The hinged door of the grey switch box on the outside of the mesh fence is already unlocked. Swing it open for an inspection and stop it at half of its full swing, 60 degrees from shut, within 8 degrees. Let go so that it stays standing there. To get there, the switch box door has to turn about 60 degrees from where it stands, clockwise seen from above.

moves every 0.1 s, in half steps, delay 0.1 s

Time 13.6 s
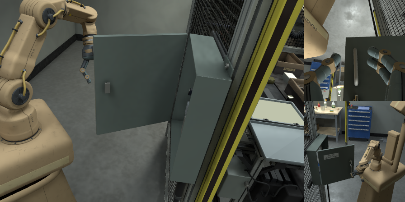C535 R461608434522586455590500543039t500473622i510526623m490526623e428548412

hold
hold
hold
hold
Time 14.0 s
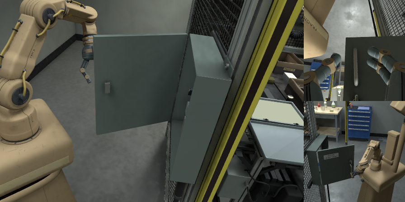C535 R461608434522586455590500543039t500473622i510526623m490526623e428548412

done
